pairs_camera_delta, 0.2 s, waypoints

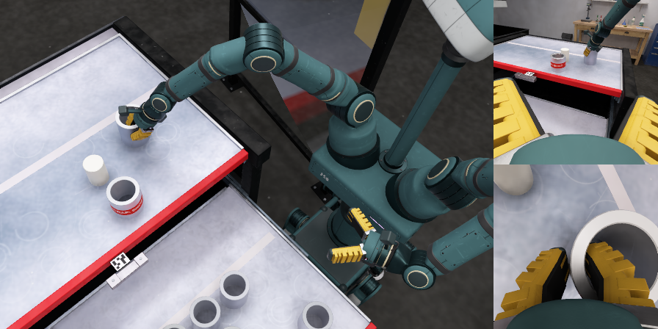R -346 -106 1474, -60 42 68, -37 -90 23, 15. L 216 157 1119, -88 -40 27, 48 -68 55, 87. Camera 2230, 5 -52 -85

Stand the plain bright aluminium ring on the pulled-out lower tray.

R: position x=-1 y=-4 z=-6 rotation rx=+0.6 ry=-0.5 rz=+0.4 grip=-12 | L: position x=+0 y=+0 z=+0 grip=+1
